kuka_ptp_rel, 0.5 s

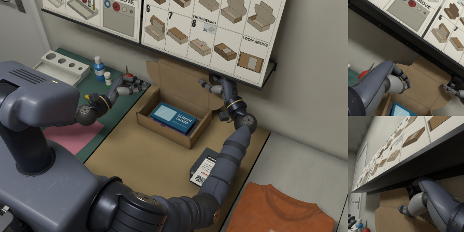R joints 36 11 -7 68 117 -52 -50, 674 -82 243, 19 96 -19, 62 3 79, 22, tips 15 21 125, 15 73 125, 6 43 74, -10 40 66, -21 39 59. L joints 31 48 -61 113 130 39 -11, 579 106 178, 59 -79 -16, -79 -53 -32, 0, tips 15 -41 125, 16 -54 126, 7 -43 74, -10 -40 66, -21 -39 60. Torso joints 688. Base. Camera -189 -482 1135, 56 34 -76, 50 -87 -2

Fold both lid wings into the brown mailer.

R: PTP_REL {A1 0.43, A2 0.35, A3 -0.61, A4 0.05, A5 -0.61, A6 0.80, A7 1.90}
R: GRIP(22.3)
L: PTP_REL {A1 -3.15, A2 -12.22, A3 2.10, A4 -1.24, A5 2.05, A6 17.28, A7 -1.88}
L: SET_thumb({thumb_x 1.8, thumb_y -20.2, thumb_z -9.6})
L: SET_index({index_x 3.9, index_y 19.8, index_z -9.9})
L: SET_middle({middle_x 0.1, middle_y 0.3, middle_z -5.2})
L: SET_ring({ring_x 0.1, ring_y 0.0, ring_z -5.6})
L: SET_little({little_x 0.5, little_y -1.1, little_z -4.7})
